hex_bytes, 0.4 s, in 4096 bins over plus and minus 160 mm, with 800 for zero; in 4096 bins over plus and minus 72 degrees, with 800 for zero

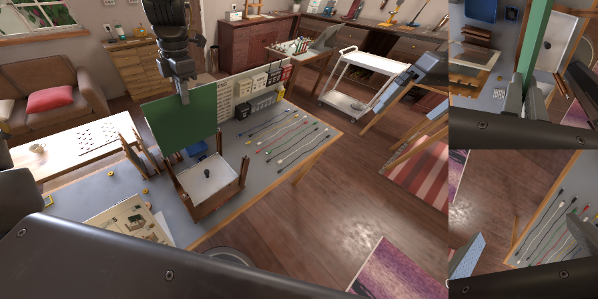R 450 222 308, 0 100 0, -98 0 21, 110. L -120 248 405, -2 100 -2, 59 0 -81, 6. Base. Head 12 50. Camera 1454, 0 77 64, 100 0 0

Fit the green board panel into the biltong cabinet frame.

8008008008008008000007ED804865803814800FFF800800800800800
